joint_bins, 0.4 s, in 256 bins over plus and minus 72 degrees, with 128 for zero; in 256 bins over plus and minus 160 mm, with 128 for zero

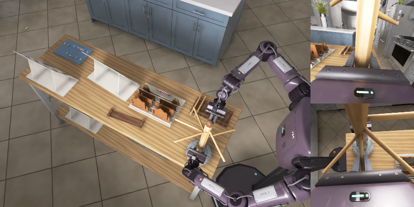R joints 101 53 -105 114 -55 11 76, 471 -95 1142, 10 45 -88, 98 -22 0, 11. L joints 54 26 -94 55 -13 71 40, 490 -17 1013, -22 -97 0, -97 22 0, 38. Torso joints 902. Base. Camera 599 615 2375, 16 -52 -84, -96 -26 -2

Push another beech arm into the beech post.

127 123 129 126 128 127 131 0 128 128 128 128 128 128 128 65 128 128 128 128
